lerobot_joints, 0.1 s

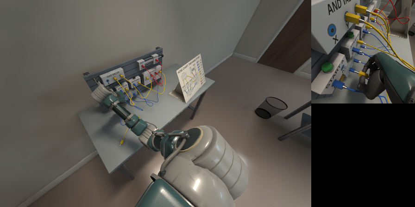R joints 32 9 -6 91 -21 -103 103, 630 -276 925, 48 9 -88, -14 -97 -18, 2, tips 18 34 106, 18 57 108, 7 45 63, -10 43 56, -22 42 51. Torso joints 731. Base. Head -51 48. Camera 104 -65 1451, 42 -52 -74, -78 -63 0
{"j1.pos": 32.1, "j2.pos": 9.2, "j3.pos": -6.0, "j4.pos": 90.9, "j5.pos": -21.3, "j6.pos": -103.0, "j7.pos": 103.0, "grip.pos": 2, "thumb_x.pos": 17.9, "thumb_y.pos": 33.8, "thumb_z.pos": 106.3, "index_x.pos": 18.4, "index_y.pos": 57.2, "index_z.pos": 108.2, "middle_x.pos": 6.6, "middle_y.pos": 45.2, "middle_z.pos": 62.7, "ring_x.pos": -10.0, "ring_y.pos": 43.1, "ring_z.pos": 55.7, "little_x.pos": -22.0, "little_y.pos": 42.2, "little_z.pos": 50.8, "t1.pos": 731.0, "forward.pos": 0.0, "left.pos": 0.0, "turn_left.pos": 0.0, "pan.pos": -51.0, "tilt.pos": 47.9}

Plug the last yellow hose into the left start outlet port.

{"j1.pos": 33.9, "j2.pos": 8.9, "j3.pos": -6.1, "j4.pos": 86.5, "j5.pos": -21.4, "j6.pos": -100.1, "j7.pos": 103.8, "grip.pos": 0, "thumb_x.pos": 18.9, "thumb_y.pos": 45.3, "thumb_z.pos": 100.4, "index_x.pos": 20.9, "index_y.pos": 45.6, "index_z.pos": 101.1, "middle_x.pos": 6.6, "middle_y.pos": 45.2, "middle_z.pos": 62.6, "ring_x.pos": -10.2, "ring_y.pos": 43.4, "ring_z.pos": 55.6, "little_x.pos": -21.4, "little_y.pos": 41.7, "little_z.pos": 51.2, "t1.pos": 731.1, "forward.pos": 0.2, "left.pos": 0.0, "turn_left.pos": 0.0, "pan.pos": -51.0, "tilt.pos": 47.9}
